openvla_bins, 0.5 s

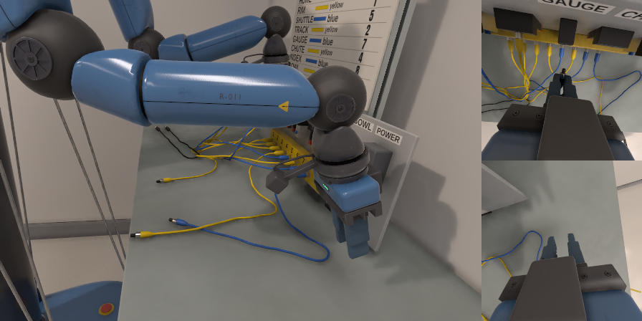R 167 120 440, 27 86 43, 17 39 -90, 25. L 97 -125 791, 6 91 42, 21 40 -89, 10. Base. Camera 362, 12 -92 -38

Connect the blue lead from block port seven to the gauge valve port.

128 128 128 128 128 128 69 150 130 138 128 122 126 0 128 128 128
